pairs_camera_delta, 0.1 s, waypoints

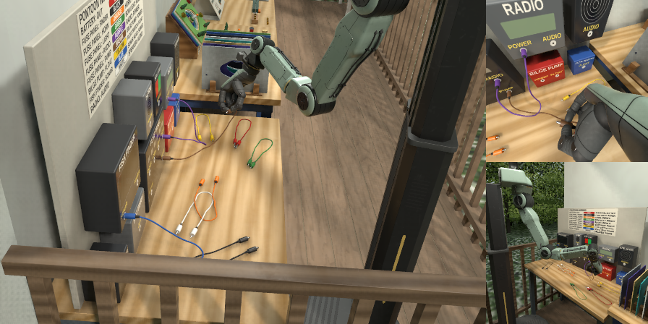R -46 -180 1784, -7 99 -9, -70 1 72, 0, tips 22 42 129, 25 68 131, 8 54 76, -14 52 67. Base. Camera 964, 6 -84 -54

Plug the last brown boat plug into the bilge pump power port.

position x=-77 y=+17 z=+27 rotation rx=-6.9 ry=+23.7 rz=+10.9 thumb thumb_x=+1 thumb_y=+8 thumb_z=-4 index index_x=+1 index_y=-8 index_z=-5 middle middle_x=+0 middle_y=+0 middle_z=+0 ring ring_x=+0 ring_y=-1 ring_z=+0 | base forward=+0 left=+0 turn_left=+0.0
